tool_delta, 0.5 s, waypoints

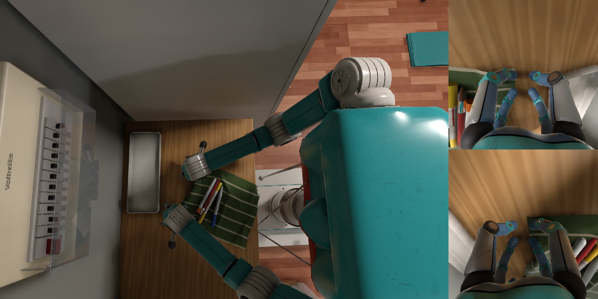R -116 1095 123, -17 98 6, 43 13 -89, 30, tips 0 -22 123, 22 0 123, 0 22 123, -21 0 123. L -181 1094 -39, -25 97 4, -77 -18 -61, 31, tips 0 22 123, 22 0 123, 0 -23 123, -22 0 123. Base. Camera 1111, 0 98 18, 100 0 0

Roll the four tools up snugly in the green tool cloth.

R476493507499499496501i502500500m500501501r500500500 L502514505494497495501i501500501m500499500r500500500 B500500500
